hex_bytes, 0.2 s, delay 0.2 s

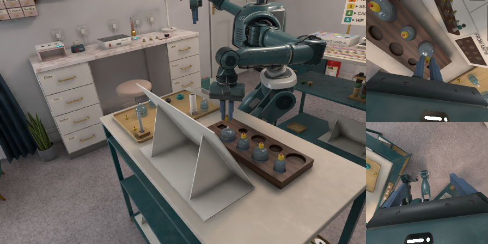R 61 221 1644, 0 100 0, 16 0 99, 110. L 119 430 762, 0 100 0, -92 0 40, 14. Base. Camera 558, -4 50 87, 100 9 0

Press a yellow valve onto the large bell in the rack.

8008008008008008000007F37EF841800800800F1A800800800
